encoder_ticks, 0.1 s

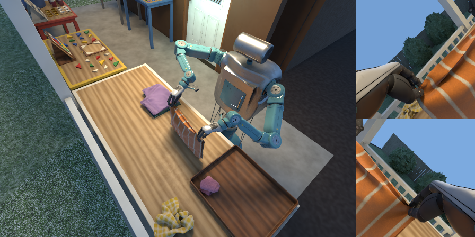R joints 109 48 -106 121 32 -63 87, 566 -157 1067, 40 5 -92, 91 11 40, 1, tips 15 37 124, 22 51 126, 5 55 124. L joints 58 38 -41 114 31 -71 37, 592 160 1069, 39 -11 -91, -88 25 -41, 1, tips 19 -38 123, 25 -53 125, 4 -54 125. Torso joints 313. Base. Camera 1086 535 1970, -41 -49 -77, -80 60 4
3292,2591,840,3427,2407,1327,3037,1,15,37,124,22,51,126,5,55,124,2710,2482,1582,3344,2404,1238,2466,1,19,-38,123,25,-53,125,4,-54,125,313,0,0,2048

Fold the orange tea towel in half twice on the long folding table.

3293,2592,844,3419,2400,1295,3048,0,18,63,113,19,33,117,5,48,121,2744,2444,1571,3251,2440,1304,2397,0,19,-61,113,20,-38,118,5,-47,122,313,0,0,2048
